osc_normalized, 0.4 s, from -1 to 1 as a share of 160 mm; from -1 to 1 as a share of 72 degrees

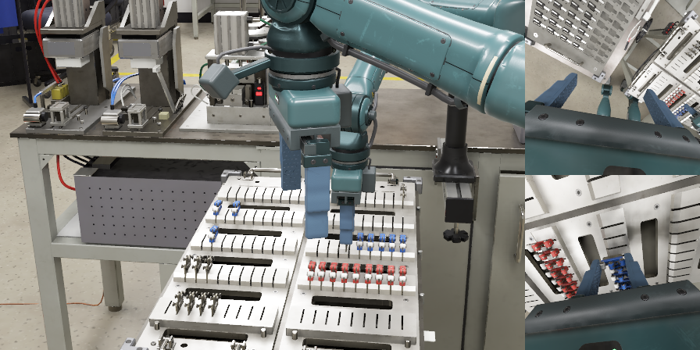R 355 -296 848, 0 0 -100, -32 -95 0, 39. L 530 174 1118, 0 0 -100, 0 -100 0, 110. Base. Camera 681 889 1432, -14 -92 -37, -99 16 -2

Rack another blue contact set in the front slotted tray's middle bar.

[-0.048, -0.034, -0.024, 0.000, 0.000, 0.000, 0.46, 0.000, 0.000, 0.000, 0.000, 0.000, 0.000, -1.00, 0.000, 0.000, 0.000]
